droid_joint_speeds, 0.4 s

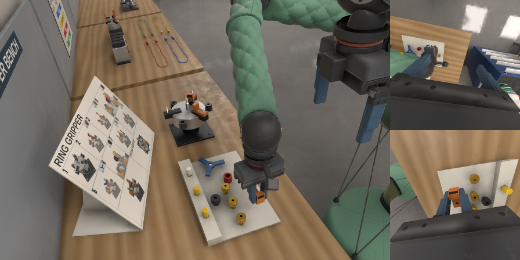R joints 111 6 -112 89 -68 71 -22, 747 192 76, 0 0 -100, 99 12 0, 22. L joints 140 54 -114 109 121 -97 51, 655 302 376, 0 0 -100, 0 100 0, 110. Torso joints 553. Camera 964 657 686, -13 -78 -61, -97 24 -10

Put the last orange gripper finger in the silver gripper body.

[0.07, 0.28, 0.07, 0.08, 0.01, 0.16, -0.73, 1.00, 0.00, 0.00, 0.00, 0.00, 0.00, 0.00, 0.00, 0.00, 0.000]
